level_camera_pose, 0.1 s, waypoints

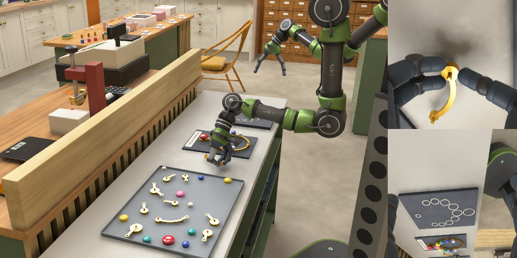R 391 615 2105, -8 97 -25, 95 0 -32, 126, tips 0 -75 146, 12 74 147, -12 74 147. L 97 772 1397, 0 100 -1, -66 0 -75, 11, tips 0 14 129, 12 -15 131, -12 -14 131. Base. Camera 1608, 0 41 91, 100 0 0
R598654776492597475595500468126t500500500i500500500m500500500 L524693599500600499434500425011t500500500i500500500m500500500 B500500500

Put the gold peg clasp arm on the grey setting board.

L525693603500600500434500425000t500498499i500503498m500503499
